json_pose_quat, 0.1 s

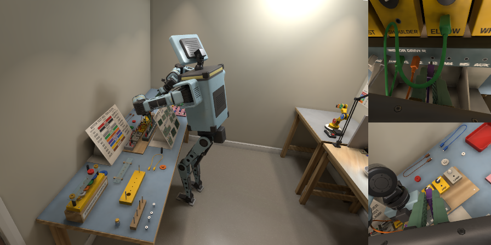R 409 63 283, 68 5 -74, -8 -99 -14, 11. L 388 169 88, -52 -3 -85, 7 -100 0, 11. Base. Camera -579 1449 995, 39 -78 -49, -87 -49 8
{"right": {"position": [0.409, 0.063, 0.283], "rotation": [0.051, -0.930, 0.061, -0.360], "gripper": 0.011}, "left": {"position": [0.388, 0.169, 0.088], "rotation": [0.008, 0.962, 0.033, -0.272], "gripper": 0.011}, "base": [0.000, 0.000, 0.000]}

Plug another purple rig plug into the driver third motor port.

{"right": {"gripper": 0.000}, "left": {"gripper": 0.000}}
